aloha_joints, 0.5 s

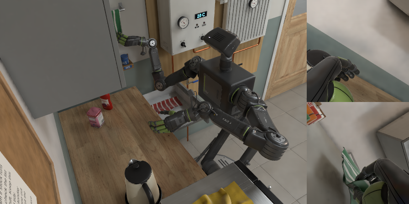R joints 41 34 50 114 48 -67 -127, 412 -614 1371, 53 -74 42, 81 58 1, 0, tips 16 49 118, 20 60 123, 4 60 123, -13 63 122, -27 64 109. L joints 106 64 -88 131 45 -50 142, 500 119 1254, 44 -83 -34, -88 -47 0, 73, tips 15 -3 124, 21 -91 125, 4 -91 125, -13 -91 122, -27 -93 108. Torso joints 460. Base. Camera 803 876 2002, -28 -73 -62, -90 43 -9
[1.845, 1.125, -1.528, 2.278, 0.784, -0.868, 2.479, 0.76, 0.015, -0.003, 0.124, 0.021, -0.091, 0.125, 0.004, -0.091, 0.125, -0.013, -0.091, 0.122, -0.027, -0.093, 0.108, 0.707, 0.591, 0.869, 1.997, 0.842, -1.177, -2.215, 0.00, 0.016, 0.049, 0.118, 0.020, 0.060, 0.123, 0.004, 0.060, 0.123, -0.013, 0.063, 0.122, -0.027, 0.064, 0.109, 0.460, 0.000, 0.000, 0.000]

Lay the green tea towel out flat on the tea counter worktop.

[1.844, 1.125, -1.528, 2.278, 0.784, -0.868, 2.479, 0.76, 0.015, -0.003, 0.124, 0.021, -0.091, 0.125, 0.004, -0.091, 0.125, -0.013, -0.092, 0.122, -0.027, -0.093, 0.108, 0.701, 0.598, 0.884, 1.993, 0.857, -1.182, -2.221, 0.00, 0.019, 0.065, 0.110, 0.020, 0.042, 0.118, 0.005, 0.052, 0.122, -0.013, 0.056, 0.122, -0.027, 0.058, 0.109, 0.460, 0.000, 0.000, 0.000]
